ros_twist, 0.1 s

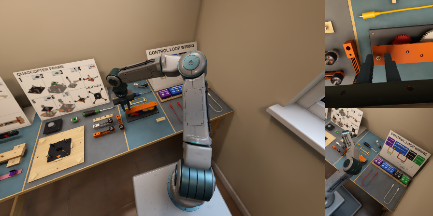R 532 190 83, 1 0 -100, 10 -99 0, 19. Base. Camera -1 127 643, 63 -20 -75, -29 -96 0

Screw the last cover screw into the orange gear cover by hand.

twist: {linear: {x: -0.005, y: 0.001, z: -0.006}, angular: {x: 0.00, y: 0.00, z: 0.00}}
gripper: {position: 0.019}
cmd_vel: {linear: {x: 0.000, y: 0.000}, angular: {z: 0.00}}
